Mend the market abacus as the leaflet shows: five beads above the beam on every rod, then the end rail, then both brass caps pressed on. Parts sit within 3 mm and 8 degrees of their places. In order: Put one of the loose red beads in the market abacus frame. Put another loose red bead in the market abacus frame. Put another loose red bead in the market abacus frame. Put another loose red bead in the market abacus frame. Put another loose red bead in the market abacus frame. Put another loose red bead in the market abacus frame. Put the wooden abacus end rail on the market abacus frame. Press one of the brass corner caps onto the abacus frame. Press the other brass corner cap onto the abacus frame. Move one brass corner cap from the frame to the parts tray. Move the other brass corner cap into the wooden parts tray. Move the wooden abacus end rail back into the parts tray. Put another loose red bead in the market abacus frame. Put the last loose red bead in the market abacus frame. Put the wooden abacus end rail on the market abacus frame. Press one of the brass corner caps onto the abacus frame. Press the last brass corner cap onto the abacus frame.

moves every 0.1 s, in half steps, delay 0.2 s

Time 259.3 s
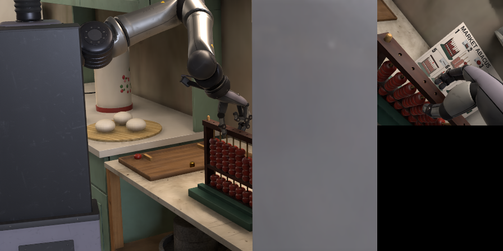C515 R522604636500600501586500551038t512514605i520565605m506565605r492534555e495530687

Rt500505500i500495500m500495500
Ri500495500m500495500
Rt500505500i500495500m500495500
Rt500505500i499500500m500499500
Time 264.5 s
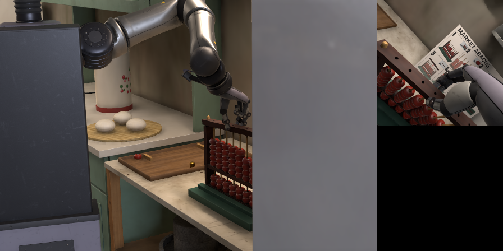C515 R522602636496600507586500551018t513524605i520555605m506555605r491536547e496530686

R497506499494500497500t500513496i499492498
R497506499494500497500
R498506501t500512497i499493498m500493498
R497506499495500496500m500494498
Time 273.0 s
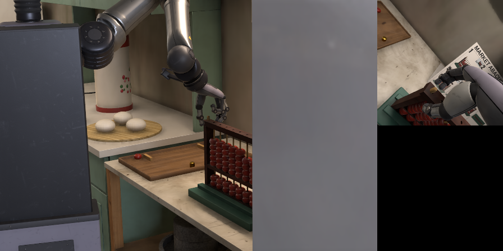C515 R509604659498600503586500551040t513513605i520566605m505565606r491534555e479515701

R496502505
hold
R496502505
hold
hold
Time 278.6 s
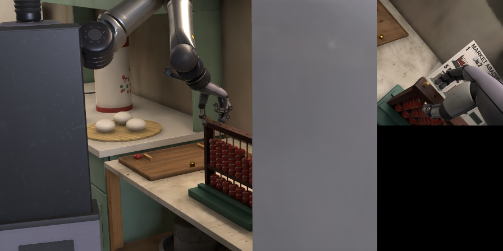C515 R511603655498600503586500551040t512513605i520565605m506566605r491534555e481516699

R531504443496502497500
R533504442
R531502443
R529502448497500499500
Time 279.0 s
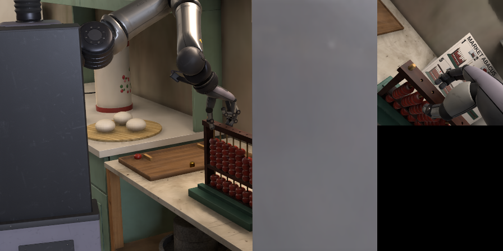C515 R516604646499600502586500550040t512513605i520565605m506566605r491534555e487521695

R524500456
R518500466
R512500476499500498500
R508498485
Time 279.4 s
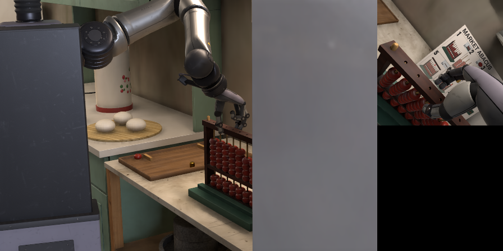C515 R521604638499600501586500550040t512513605i520565605m506566605r491534555e493527690

hold
hold
hold
hold
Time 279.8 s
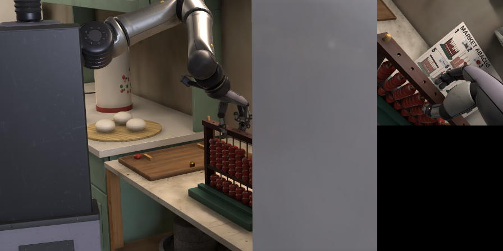C515 R522604636500600501586500550040t512513605i520565605m506566605r491534555e495529688

R496500502t500505500i500495500m500495500
R497500504
Rt500505500m500495500
Rt500505500i500496500m500495500
Rt500504500i500496500m500495500
Rt500505500i500496500m500495500
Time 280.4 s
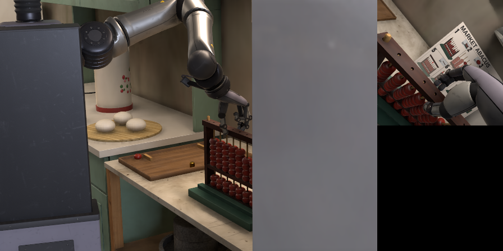C515 R522605636500600500587500550031t513517605i520561605m506561605r491534555e495529688

Rt500505500i500496500m500495500
Rt500505500i500496500m500495500
Rt500500499i500496500m499500500
Rt500506499i500498500m500498499
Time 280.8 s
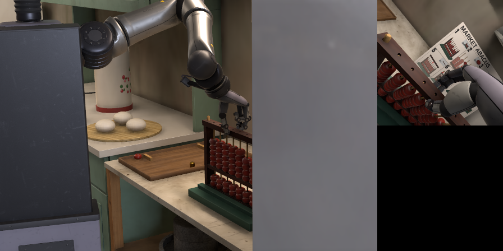C515 R522605636500600500587500550022t513521605i520556605m506556605r491534555e495529688

Rt501516495i499495498m499493497r500500498
Rt502525491i499490496m500489495
Rt503526490i498489496m499488495r500500497
Ri498488496m499487495
Rm499487495r500500498
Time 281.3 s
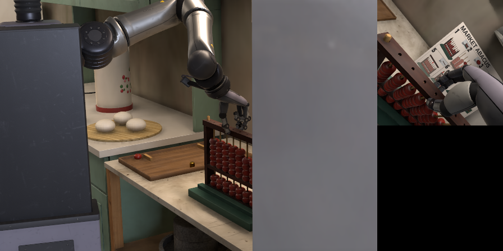C515 R522605636500600500587500550018t513524604i520555605m505555605r491534554e495529688

Rt503524491r500500498
Rr500500498
hold
Rr500501498
R496496502
hold
R496494502r500501498
R498492501
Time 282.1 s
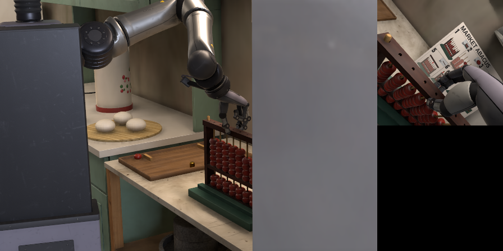C515 R522605636500600500586500550018t512524604i519555605m505555605r491535549e495529688

hold
R497494499
hold
R497496499
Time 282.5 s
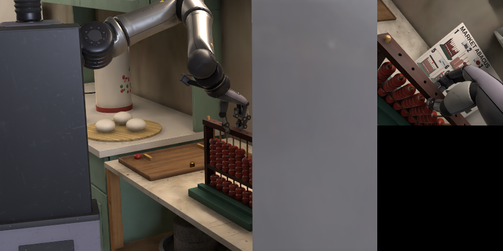C515 R522604636500600500586500550018t512524604i519555605m505555605r491536547e494529688

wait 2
R496496502
R496494502
R498490501
R498488501
R498488501
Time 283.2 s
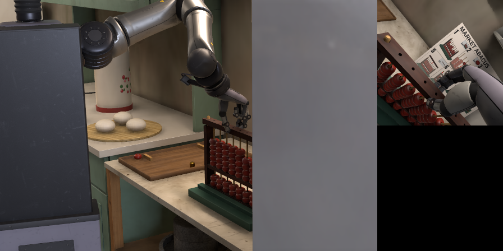C515 R522603636500600500586500550018t512524604i519555605m505555605r491536547e494529688

hold
R498494501
hold
Rt502524491m500487494r500501499
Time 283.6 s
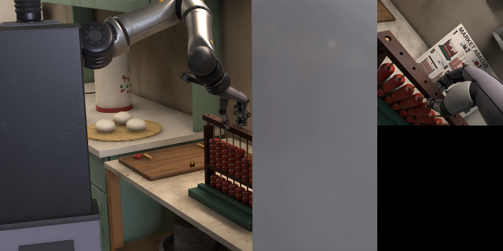C515 R522602636500600500586500550018t512524604i519555605m505555605r491536547e494529688

hold
hold
hold
R499498503500498500500
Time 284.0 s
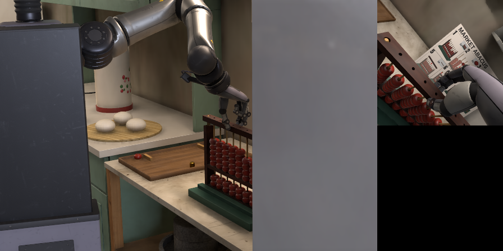C515 R522602636500600500586500550018t512524604i519555605m505555605r491537547e494529688

hold
R496498502
R496498502497500499500
R496498502496500497500
Re495488503
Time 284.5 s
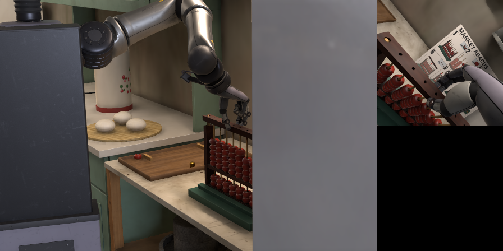C515 R522602636500600501586500551018t512524604i519555605m505555605r491537546e494529688

R496496502496500497500
R496498502496500497500
hold
hold
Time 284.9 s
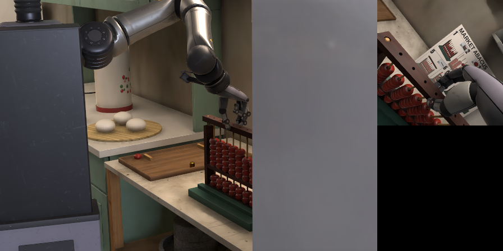C515 R522602636501600499586500551018t512524604i519555605m505555605r491537546e493527689

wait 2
R498496501
hold
R498494501
R497492499
R497490499
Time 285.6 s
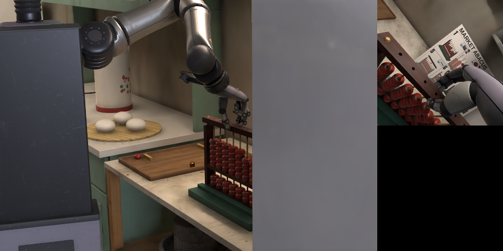C515 R522602636502600498586500551018t512524604i519555605m506555605r491537546e493527689

R497488499501500502500
R496488502503500501500
R498488501
hold
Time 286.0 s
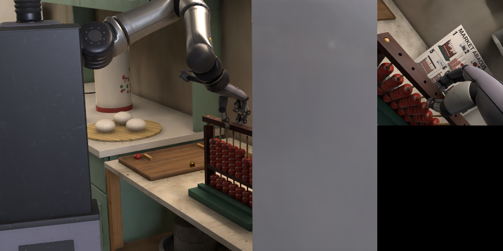C515 R522601636501600498586500551018t512524604i519555605m506555605r491537546e493527689

hold
hold
hold
R496498500
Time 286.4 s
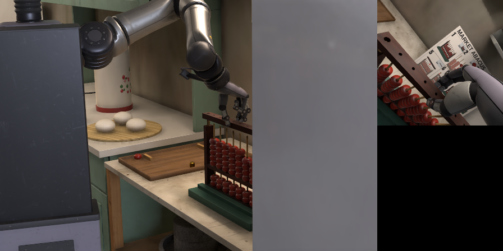C515 R522599636501600499586500551018t512524604i519555605m506555605r491537546e493527689

hold
R496496500
R496494502501500502500
R496492502
R496488502
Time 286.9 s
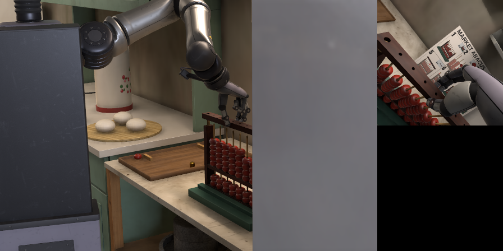C515 R522599636501600499586500551018t512524604i519555605m506555605r491537546e493527689

R498486501
R498484501
R498484501
R498484501
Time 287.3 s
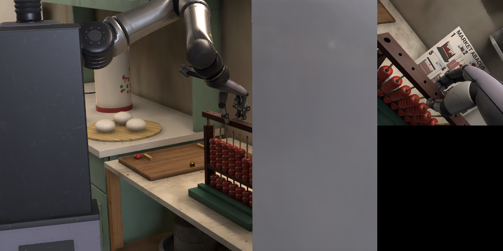C515 R522598636500600499586500551018t512524604i519555605m506555605r491537546e493526689

R498486501
hold
R496492502
hold
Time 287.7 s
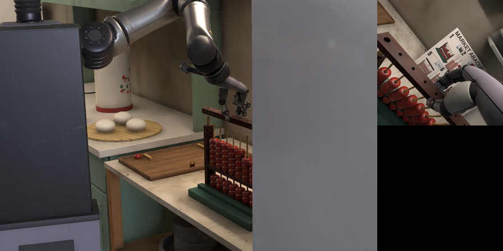C515 R522596636500600499586500551018t512524604i519555605m506555605r491537546e492526690

hold
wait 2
R498494501
R498490501
R499482503
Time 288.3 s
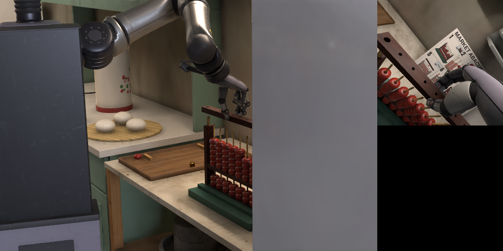C515 R522595636500600499586500551018t512524604i519555605m506555605r491537546e492526690

R499476507
R499470514
R496466522
R492468536
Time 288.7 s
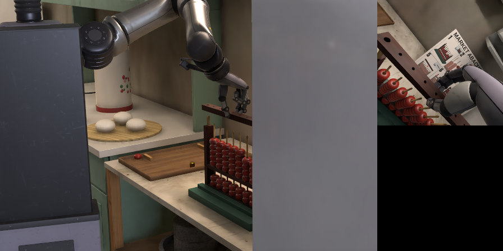C515 R522593636500600499586500551018t512524604i519555605m506555605r491537546e491525691

R490472550500496500500
R486480559500486500500
R483488566500476500500
R482492568500470500500
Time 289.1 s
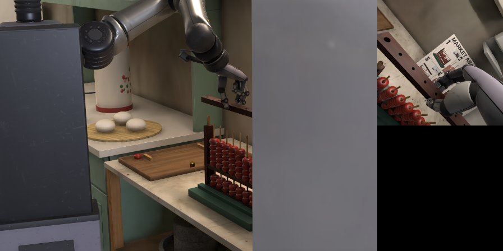C515 R522589641500600499586500551018t512524604i519555605m506555605r491537546e487522695

R482494568500466500500
R483494570502464499500
R483496570502464499500
R482496568502464499500
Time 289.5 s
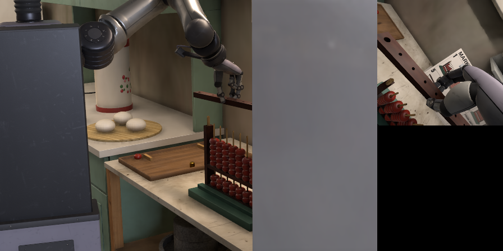C515 R519587651500600499578500562018t512524604i519555605m506555605r491537546e481519701

R484498567500464500500
R483498566500464500500
R484500567500464500500
R482500568500464500500e465484519
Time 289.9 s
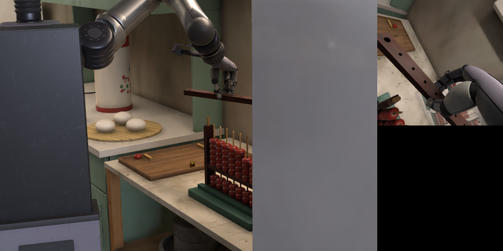C515 R517587662501600500564500576018t512524604i519555605m506555605r491537546e476517705

R480502569500464500500
R479502568500464500500
R479504568500464500500
R479504568500464500500
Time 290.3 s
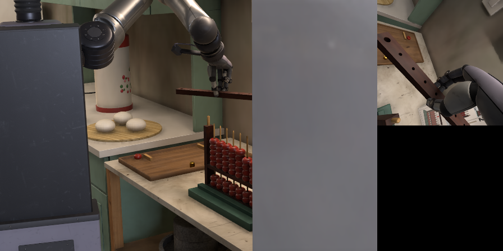C515 R515587673501600499548500588018t512524604i519555605m506555605r491537546e470514709

R480504569500464500500
R478506569501464502500
R476508569501464502500
R475510568501464502500
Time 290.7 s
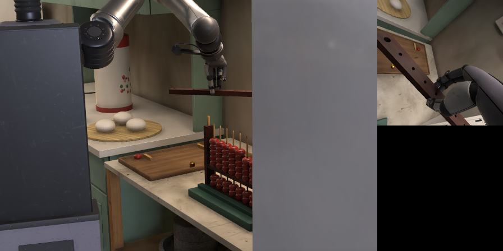C515 R512588683501600499530500595018t512524604i519555605m506555605r491537546e464513712

R475512568502464499500
R477514567502462499500
R477516564502464499500
R477520564500464500500
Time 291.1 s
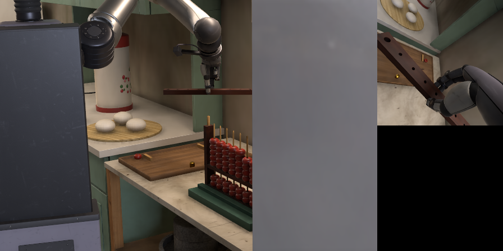C515 R508590694500600500511500599018t512524604i519555605m506555605r491537546e459513714

R478522561500464500500
R477526560500464500500
R478530557500464500500
R477536555500464500500
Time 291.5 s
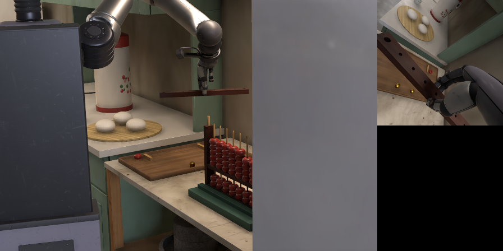C515 R505593704501600500491500600018t512524604i519555605m506555605r491537546e455514717

R476542553502464499500t502523492i500488496m499487494
R476546549502464499500
R477548546502464499500
R481552544500466500500
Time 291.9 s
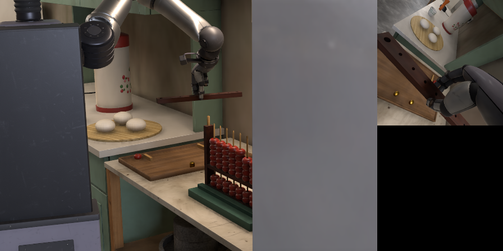C515 R502599713501600500472500596018t512524604i519555605m506555605r491537546e454516719

R482554543500470500500
R485556540
R484556538
R485558535
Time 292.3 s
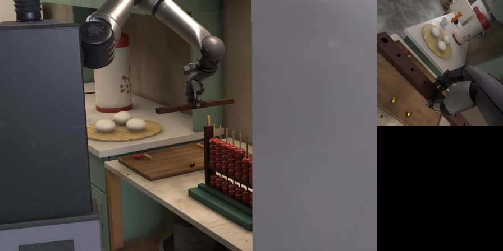C515 R499607721501600500454500589018t512523604i521554605m505554605r491537546e455520721

R482558534
R483558532
R485558531
R484558529
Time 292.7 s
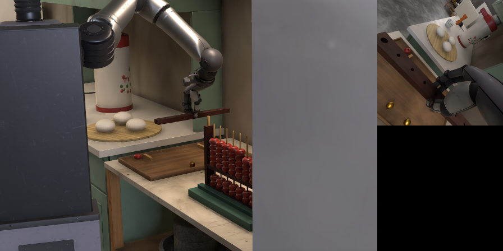C515 R497616727500600500451500587018t512523604i521554605m505554605r491537546e456525723

R485558528
R486560525t503524491
R489562522
R491564518
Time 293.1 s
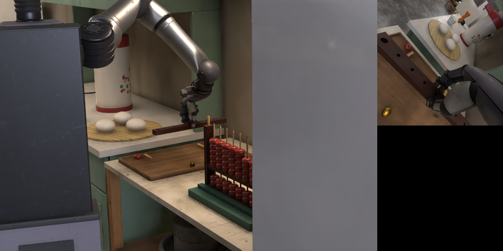C515 R494626731500600500451500587018t512523604i521554605m505554605r491537546e457530724

R492564515
R495564512
R493564508
R496560505
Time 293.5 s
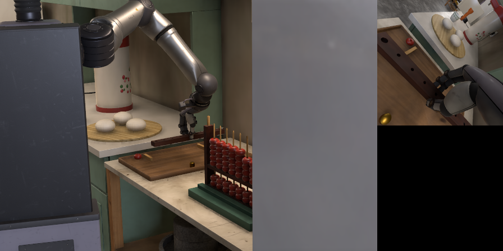C515 R493636735500600500451500587018t512523604i521554605m505554605r491537546e459536725

R496552502
R498542501
R498534501
R496526502
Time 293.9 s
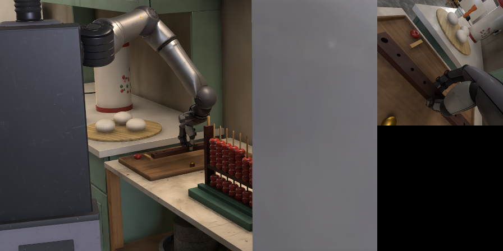C515 R492646736500600500451500587018t512523604i521554605m505554605r491537546e462544725

R497518499
hold
Rt504524491
hold
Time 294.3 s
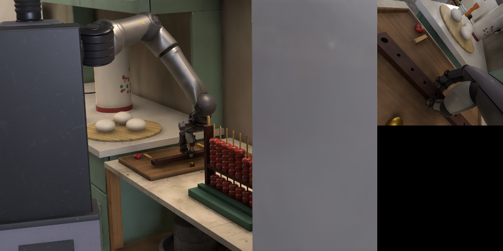C515 R492651736500600500451500587018t512523604i521554605m505554605r491537546e463547725

hold
hold
hold
hold
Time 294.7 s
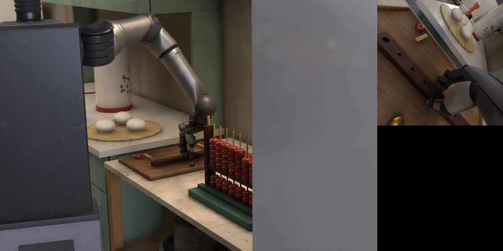C515 R492652736501600500451500587018t513523604i521554605m505554605r491537546e463548725

R499498498
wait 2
R498500496
R496502497
R496506497
R497508499
hold
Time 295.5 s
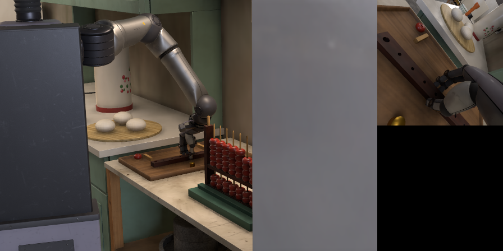C515 R492652736501600500451500587018t513523604i521554605m505554605r491537546e463548725

R499504498
hold
hold
hold
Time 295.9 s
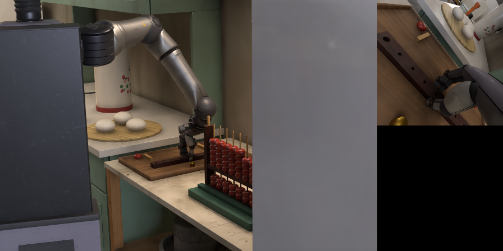C515 R492653736500600500451500587018t513523604i521554605m505554605r491537546e464549725

Rt501513497i498494499m500494498
Rt500499500i500499500m500499500
Rt500498500i500501500m500501500
Rt500498500i501503500m500503500
Rt500497500i500504500m500504500
Rt500492500i500509500m500508500r500499502
Rt500492500m500508500r500498505
